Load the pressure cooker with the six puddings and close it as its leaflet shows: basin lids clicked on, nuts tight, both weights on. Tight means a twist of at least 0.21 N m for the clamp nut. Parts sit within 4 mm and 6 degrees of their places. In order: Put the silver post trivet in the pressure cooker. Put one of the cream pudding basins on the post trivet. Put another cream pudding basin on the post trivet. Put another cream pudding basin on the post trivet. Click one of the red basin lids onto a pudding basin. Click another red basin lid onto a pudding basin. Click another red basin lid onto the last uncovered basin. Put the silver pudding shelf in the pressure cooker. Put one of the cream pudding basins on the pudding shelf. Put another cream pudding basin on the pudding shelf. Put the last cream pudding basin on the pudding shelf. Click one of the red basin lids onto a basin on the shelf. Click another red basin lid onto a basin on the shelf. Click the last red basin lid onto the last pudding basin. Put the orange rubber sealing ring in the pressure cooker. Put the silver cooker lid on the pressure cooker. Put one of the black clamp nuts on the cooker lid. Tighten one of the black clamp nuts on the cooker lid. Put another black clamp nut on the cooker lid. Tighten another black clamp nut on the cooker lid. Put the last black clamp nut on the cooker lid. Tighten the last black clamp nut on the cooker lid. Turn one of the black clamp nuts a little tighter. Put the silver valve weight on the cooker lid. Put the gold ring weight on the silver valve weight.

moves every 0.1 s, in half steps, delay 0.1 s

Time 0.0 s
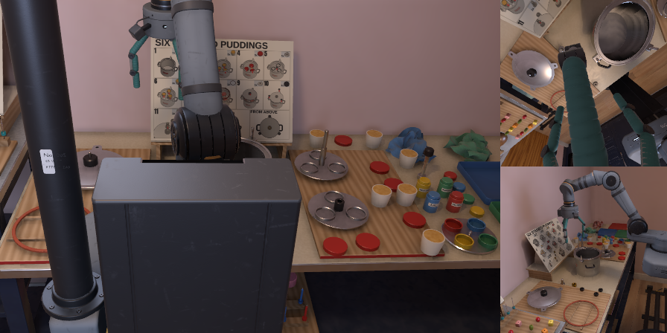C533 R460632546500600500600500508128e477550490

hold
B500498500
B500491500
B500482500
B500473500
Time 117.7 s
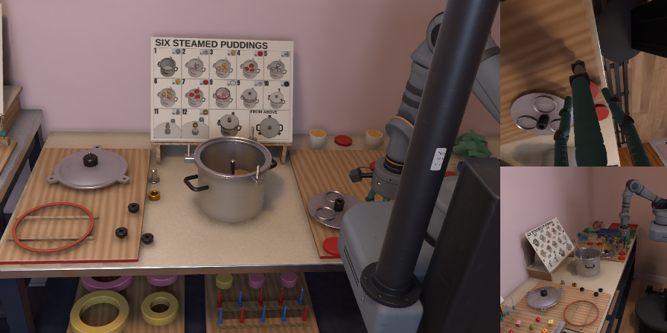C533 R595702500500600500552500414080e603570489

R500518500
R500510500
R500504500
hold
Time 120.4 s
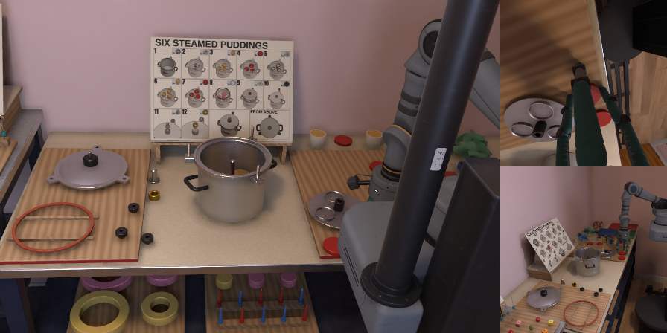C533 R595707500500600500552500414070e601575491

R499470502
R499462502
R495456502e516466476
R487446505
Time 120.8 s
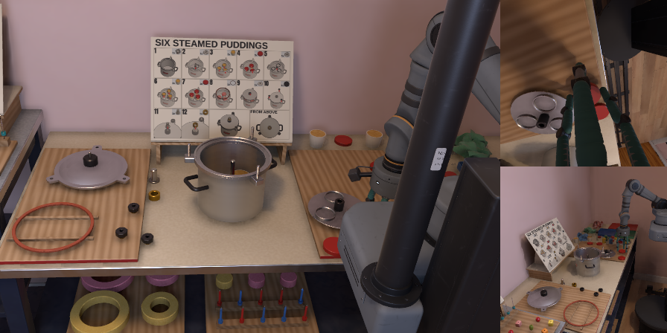C533 R594700501500600500552500414070e602570489

R479434508
R475422510
R472416511
R470412512
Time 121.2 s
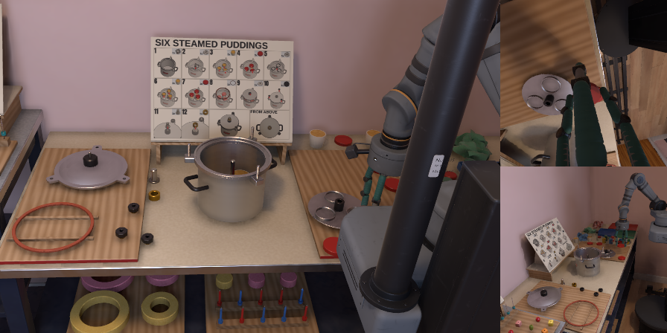C533 R590685502500600501552501414070e606560482

R464414514
R454420518
R442428523
R432442527
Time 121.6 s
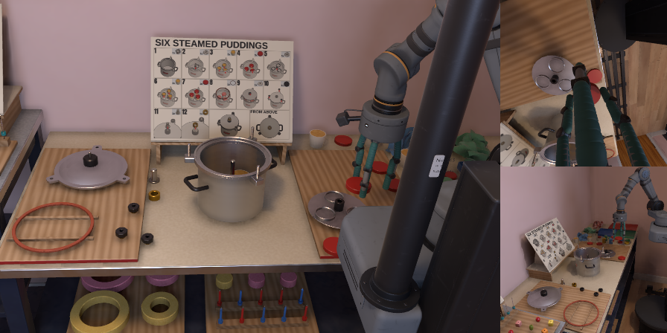C533 R581666506500600501552501414070e609551475

R424458530
R416474531
R412488531
R409498532
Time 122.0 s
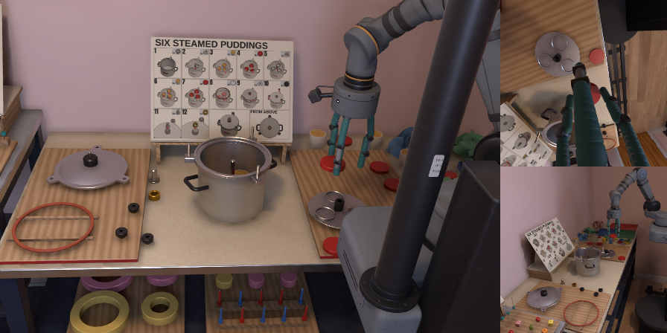C533 R564658513500600500552500414070e601550478

R408502536
R407502537
R407502537
R411500537
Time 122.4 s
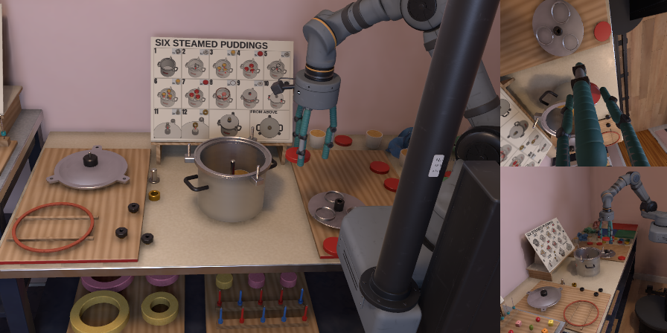C533 R544658521501600499552499414070e586556487

R413500538
R413500538
R412500535
R413502534
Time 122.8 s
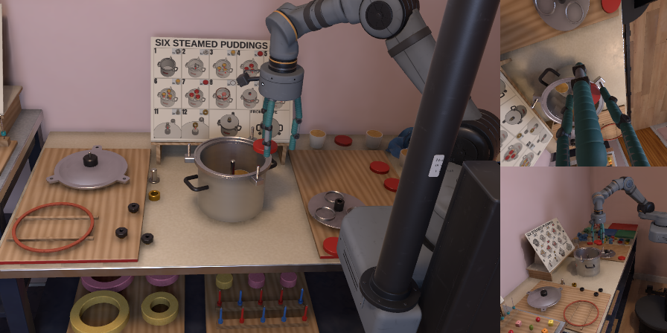C533 R525658529501600499552499414070e570563495

R413502534
R413500534
R416502531
R430514526
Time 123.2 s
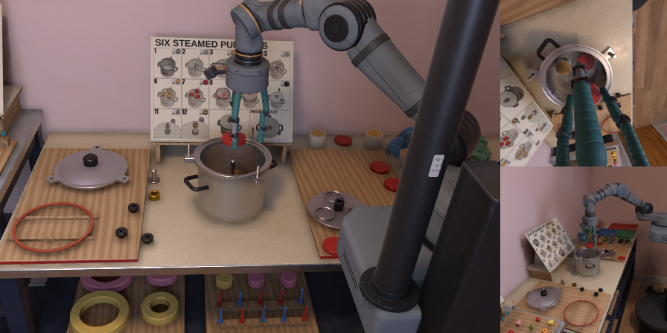C533 R506658537501600499552499414070e553573501

R448528521
R471536515
R490540506
R499536502
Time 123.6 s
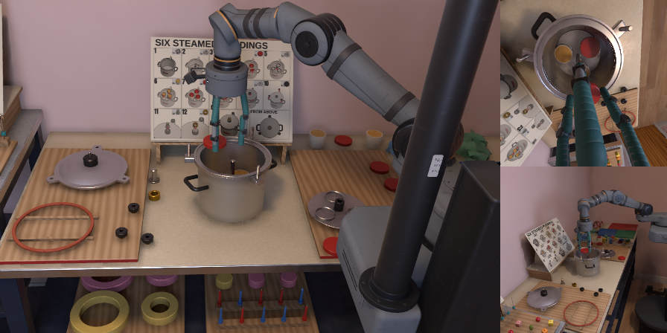C533 R496664541501600499552499414070e541582504

R502526501
R498514499
hold
hold
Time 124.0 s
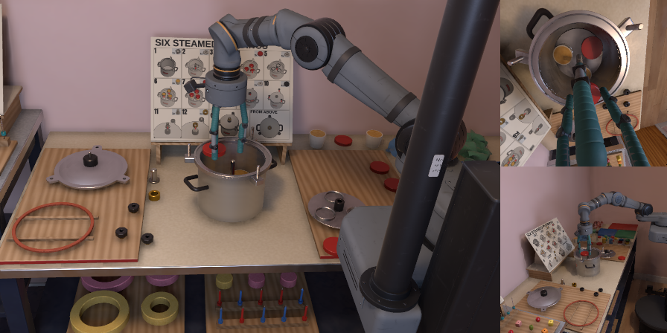C533 R496669541500600500552500415070e541585505

hold
hold
R501516498e503516504
R501534498
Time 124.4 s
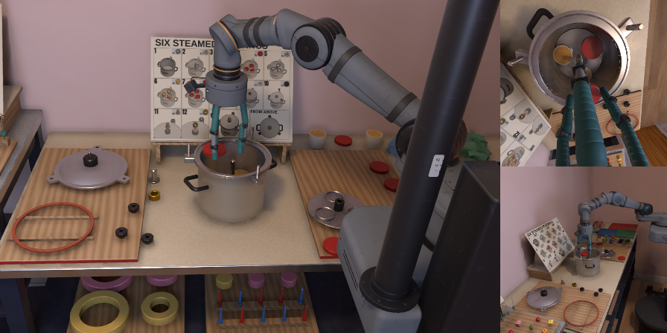C533 R496669541500600500552500414070e541585505

R501546498
R501548498
R499548497
R500548500
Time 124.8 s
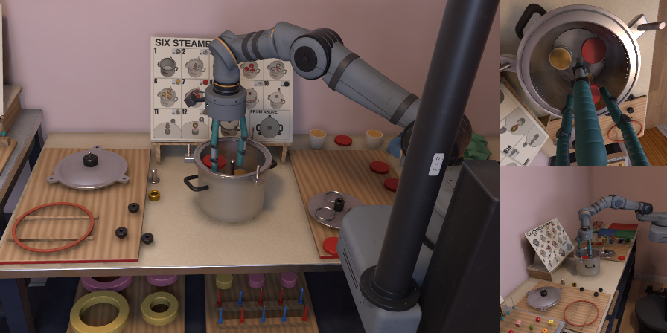C533 R496680540500600500552500414070e541590505

R499546502
R497544501
R498536499
R500526500
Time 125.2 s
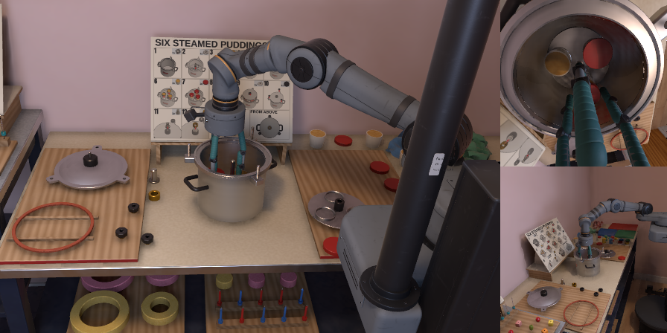C533 R496690540500600500552500414070e540596506

R502512501
hold
R500500500
hold
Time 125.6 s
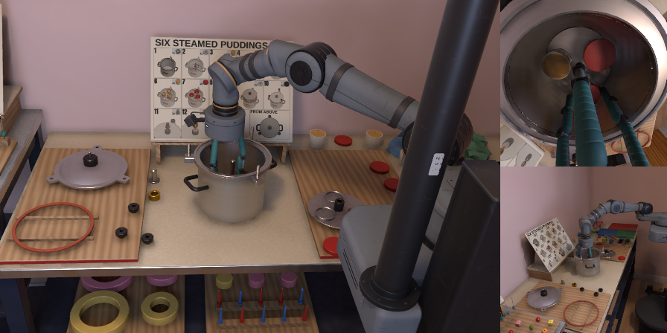C533 R496692540500600500552500414070e540598507

R500500500
R502502501
R502504501
R500504500
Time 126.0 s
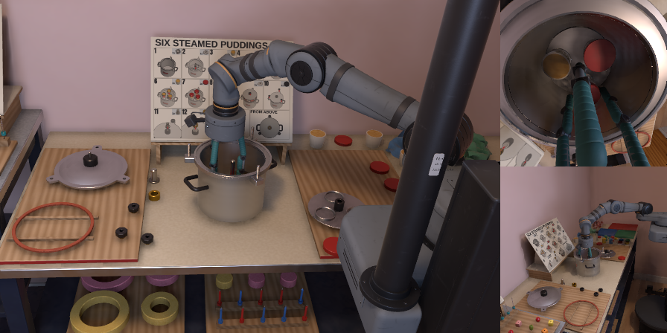C533 R496692540500600500552500414070e540598507

R500504500
R500504500
R502504501
R502504501
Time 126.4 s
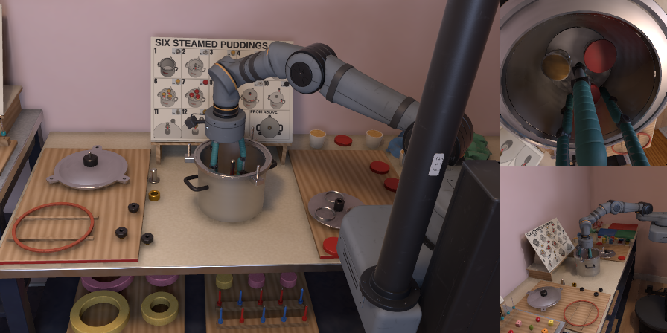C533 R496693540500600500552500414070e540599507

R500506500
R501506498
R500506500
R500506500
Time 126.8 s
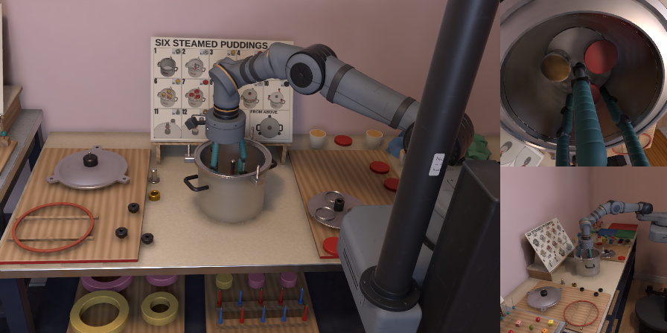C533 R496694540500600500552500414070e540599507

R500506500
R500500500
hold
hold
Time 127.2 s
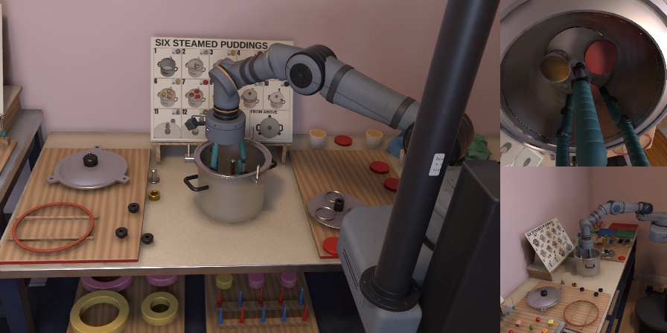C533 R496695540500600500552500414070e540600507

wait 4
R497500501
R496498500
hold
hold
hold
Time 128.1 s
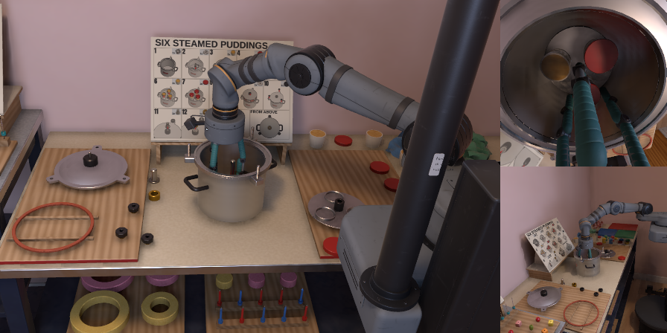C533 R496694540500600500552500414070e539600507

R500502500
hold
R500504500
R498506499
R498506499
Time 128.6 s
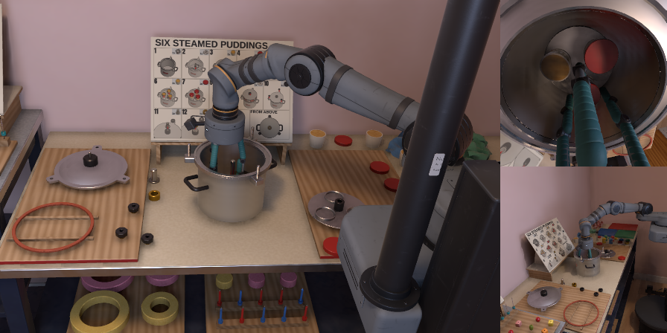C533 R496695540500600500552500414070e539600507

R500506500
R500506500
R500508500
R500500500
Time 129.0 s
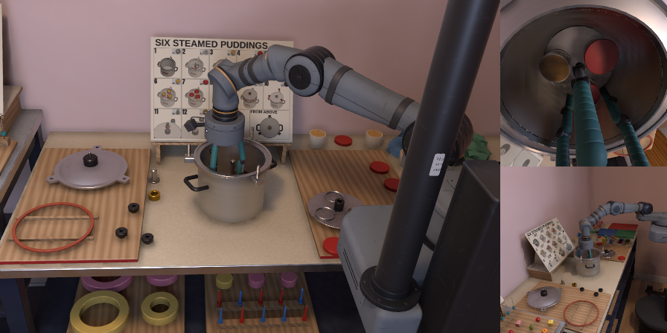C533 R496696540500600500552500414070e539600507

hold
hold
hold
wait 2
R500496500
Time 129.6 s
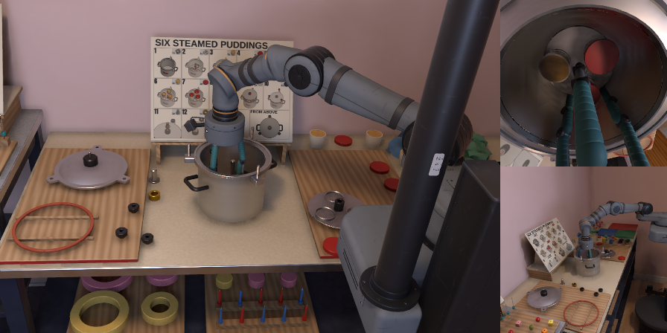C533 R496696540500600500552500414070e539600507

R500494500
R500494500
hold
hold
